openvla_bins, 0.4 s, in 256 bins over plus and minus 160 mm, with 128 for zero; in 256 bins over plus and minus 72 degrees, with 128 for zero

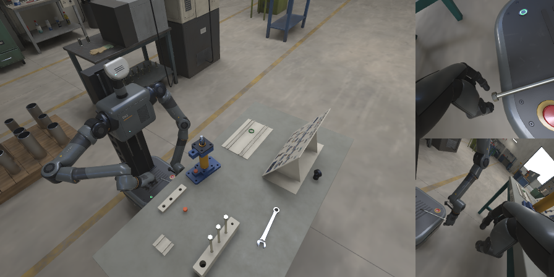R -323 262 1306, 12 64 76, 60 -66 46, 14, tips 17 25 123, 25 67 125, 6 44 75, -13 40 67. L -229 390 1876, 8 34 94, 16 -93 33, 15, tips 16 -25 124, 25 -68 125, 6 -44 75, -13 -40 67. Base. Camera 1839, -6 -71 -70

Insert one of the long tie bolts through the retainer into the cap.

128 128 128 128 128 128 37 128 128 128 128 128 128 128 128 128 128 128 128 124 127 130 146 124 120 40 128 128 128 128 128 128 128 128 128 128 128 128 128 128 128
